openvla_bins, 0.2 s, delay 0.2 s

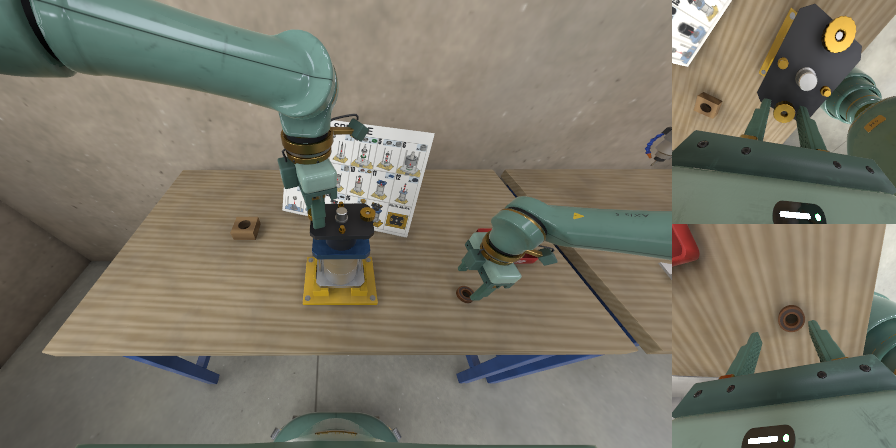R 324 138 541, 0 67 74, 2 74 -67, 66. L -38 -20 408, 0 67 74, 33 70 -63, 37. Base. Head 0 48. Camera 546, 0 -67 -74

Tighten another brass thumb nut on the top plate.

128 128 128 128 128 128 153 128 128 128 128 70 64 86 128 128 128 128 128
